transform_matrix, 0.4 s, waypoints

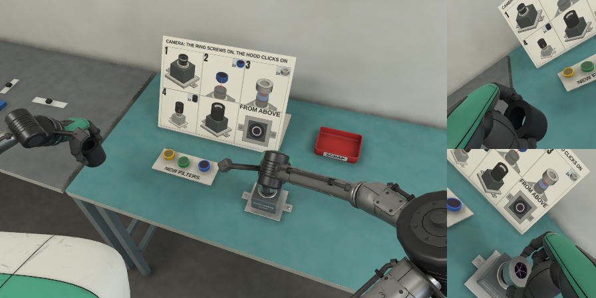R 531 -285 902, 0 -1 -100, 99 -17 0, 32, tips 16 14 124, 15 78 126, 6 45 63, -10 42 56, -22 41 51. L 595 179 972, 0 0 -100, -99 17 0, 49, tips 15 -14 124, 23 -79 125, 7 -77 125, -10 -43 56, -22 -42 51. Camera 30 -218 1636, 64 5 -77, 1 -100 -6
right matrix: 0.166 0.986 0.001 0.531 0.986 -0.166 -0.015 -0.285 -0.014 0.003 -1.000 0.902; gripper: 0.032; thumb: 0.016 0.014 0.124; index: 0.015 0.078 0.126; middle: 0.006 0.045 0.063; ring: -0.010 0.042 0.056; little: -0.022 0.041 0.051
left matrix: -0.171 -0.985 -0.001 0.595 -0.985 0.171 -0.001 0.179 0.002 0.001 -1.000 0.972; gripper: 0.049; thumb: 0.015 -0.014 0.124; index: 0.023 -0.079 0.125; middle: 0.007 -0.077 0.125; ring: -0.010 -0.043 0.056; little: -0.022 -0.042 0.051

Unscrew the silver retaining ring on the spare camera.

right matrix: 0.166 0.986 0.001 0.530 0.986 -0.166 -0.014 -0.285 -0.014 0.003 -1.000 0.902; gripper: 0.036; thumb: 0.015 0.012 0.124; index: 0.015 0.082 0.126; middle: 0.007 0.044 0.072; ring: -0.010 0.040 0.062; little: -0.021 0.040 0.056
left gripper: 0.034; thumb: 0.018 -0.056 0.110; index: 0.020 -0.056 0.121; middle: 0.007 -0.057 0.119
